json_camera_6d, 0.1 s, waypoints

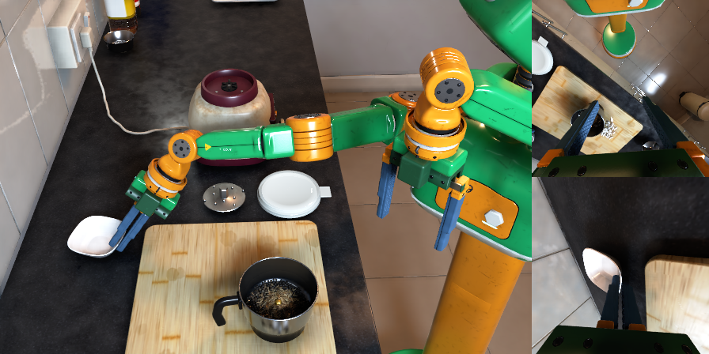R -264 117 1018, -59 74 33, 81 56 19, 5. L 199 64 772, 0 76 65, 74 44 -52, 80. Camera 775, 0 -76 -65
{"right": {"position": [-0.264, 0.117, 1.018], "rotation": [0.043, -0.384, 0.922, 0.807, 0.557, 0.195], "gripper": 0.005}, "left": {"position": [0.199, 0.064, 0.772], "rotation": [0.677, -0.481, 0.557, 0.736, 0.438, -0.516], "gripper": 0.080}}

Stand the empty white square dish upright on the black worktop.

{"right": {"position": [-0.264, 0.117, 1.019], "rotation": [0.044, -0.377, 0.925, 0.810, 0.555, 0.188], "gripper": 0.010}, "left": {"position": [0.199, 0.064, 0.772], "rotation": [0.677, -0.480, 0.558, 0.736, 0.439, -0.515], "gripper": 0.080}}
